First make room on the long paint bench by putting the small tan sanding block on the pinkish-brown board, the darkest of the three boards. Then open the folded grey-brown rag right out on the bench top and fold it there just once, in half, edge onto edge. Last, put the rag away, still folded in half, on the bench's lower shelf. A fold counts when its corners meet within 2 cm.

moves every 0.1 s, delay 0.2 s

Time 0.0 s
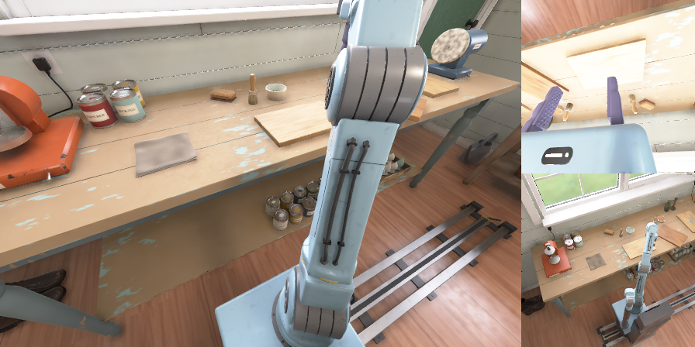C545 R550530380500600501410500457072e536525315

hold
R500499500
R500495500e500495500
R500491500e500490500
R500486500e500485500
R500482500e500482500
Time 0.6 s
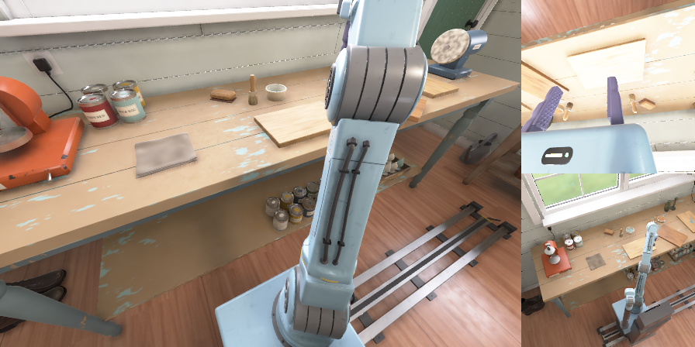C545 R550529380500600501410500457072e536526315

R500477500e500481503
R500474500e501481503
R500475501e501479501
R500476500e500478500
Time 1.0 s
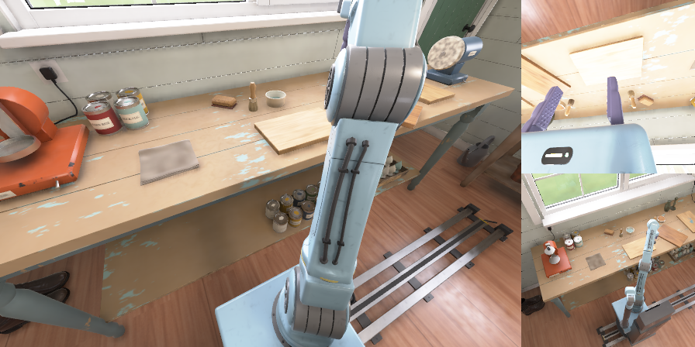C545 R550529380500600501410500457072e536526315

R500477501e500478500
R500475500e500478500
R500476500e500478500
R500477500e500478500
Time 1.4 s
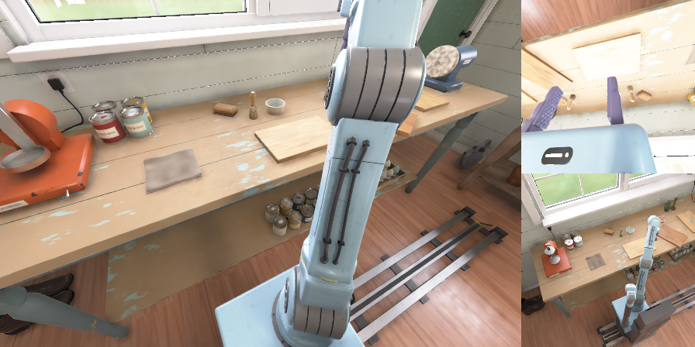C545 R550528380500600501410501457072e536526315

R500477501e500478500
R500476500e500478500
R500476500e500478500
R500477500e500478500
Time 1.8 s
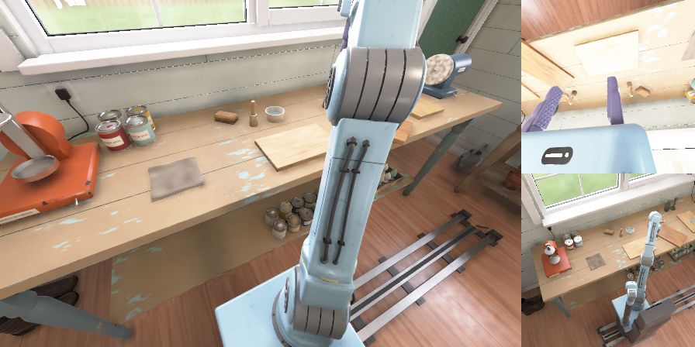C545 R550528380500600502410501457072e536526315

R500478501e500478500
R500476500e500478500
R501477500e500478500
R500476500e500478500
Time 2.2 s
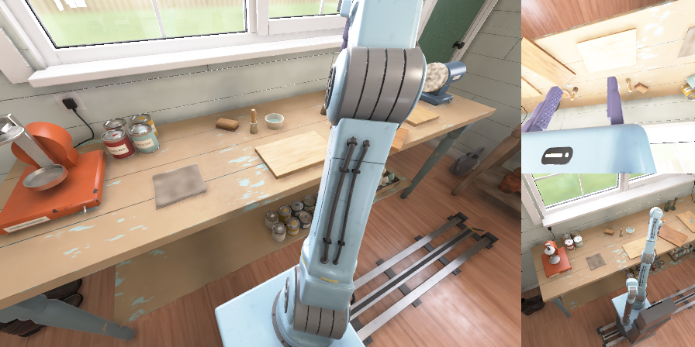C545 R550528380500600501410501457072e536526315

R500477501e500478500
R500476500e500478500
R500476500e500478500
R500477500e500478500
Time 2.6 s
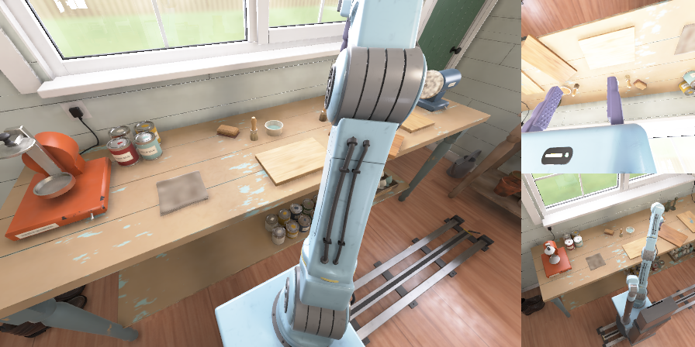C545 R550528380500600501410501457072e536526315

R500478501e500478500
R500480500e499478500
R500485500e499479497
R500490500e499485497
